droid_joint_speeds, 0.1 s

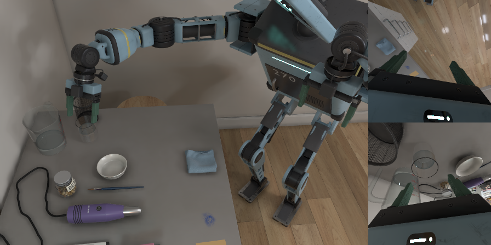R joints 125 44 -83 41 96 -71 -24, 731 -480 124, 41 16 -90, -32 95 2, 88. L joints 153 43 -79 111 122 -109 76, 405 188 319, 0 0 -100, 0 100 0, 110. Torso joints 296. Camera 1143 350 917, -54 -48 -69, -66 75 0

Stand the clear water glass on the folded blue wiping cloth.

[0.00, -0.08, 0.02, -0.19, 0.01, -0.02, -0.12, 0.20, 0.00, 0.00, 0.00, -0.01, 0.00, 0.00, -0.01, 0.00, 0.000]
